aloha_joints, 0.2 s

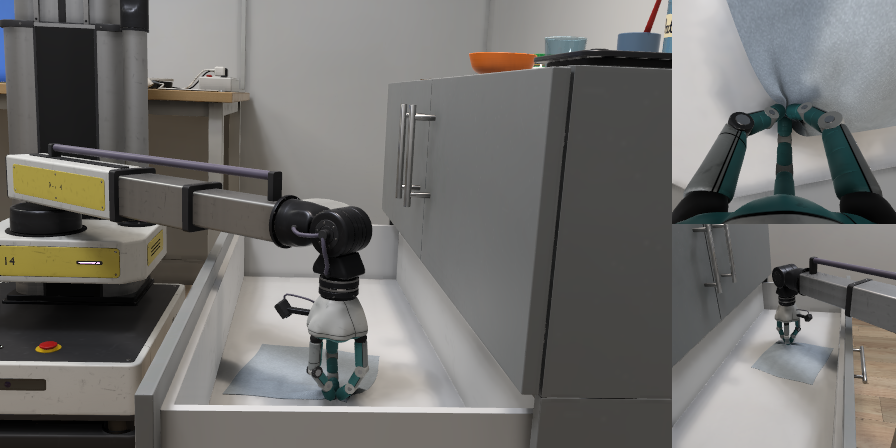R joints -51 166 163 0 -90 -75, 539 593 323, 1 0 -100, -58 81 -1, 3, tips 0 -7 147, 8 7 147, -9 6 146. Torso joints 88. Camera 1515 520 765, -98 7 -19, 6 100 4
[-0.884, 0.166, 0.163, -0.008, -1.571, -1.306, 0.02, 0.000, -0.007, 0.147, 0.008, 0.007, 0.147, -0.009, 0.006, 0.146, 0.088]

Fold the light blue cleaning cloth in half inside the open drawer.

[-0.885, 0.166, 0.163, -0.004, -1.571, -1.305, 0.20, 0.000, 0.017, 0.130, -0.022, -0.012, 0.122, 0.021, -0.013, 0.121, 0.087]
